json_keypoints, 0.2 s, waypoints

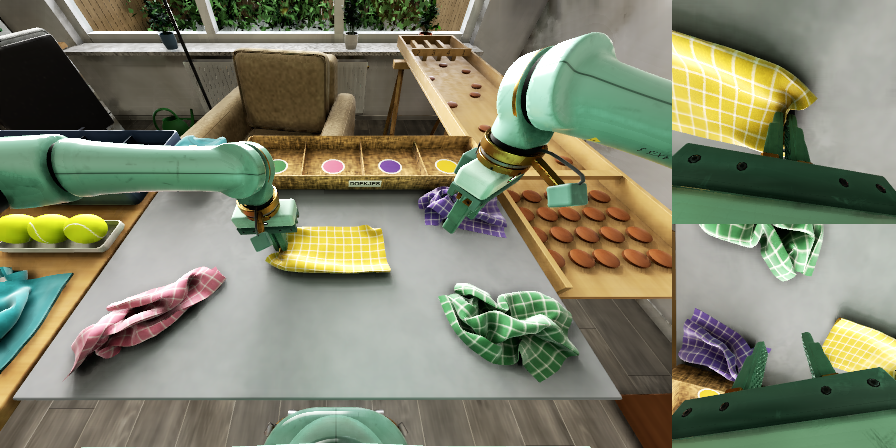R 469 -221 902, 0 0 -100, -56 83 0, 46. L 491 123 783, 0 -7 -100, 0 100 -7, 5. Base. Head 0 52. Camera 216 0 1205, 62 0 -78, 0 -100 0
{"right": {"points": [468.5, -221.8, 1021.6, 487.5, -248.8, 901.6, 450.6, -194.0, 901.6]}, "left": {"points": [490.9, 132.2, 903.0, 491.5, 135.4, 782.4, 491.4, 110.9, 784.3]}, "base": [0.0, 0.0, 0.000], "head": [-0.002, 0.901]}

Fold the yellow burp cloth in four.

{"right": {"points": [469.0, -221.9, 1021.4, 487.9, -248.9, 901.4, 450.9, -194.1, 901.4]}, "left": {"points": [490.5, 130.2, 899.5, 490.6, 134.8, 778.8, 490.5, 108.1, 780.8]}, "head": [-0.003, 0.900]}
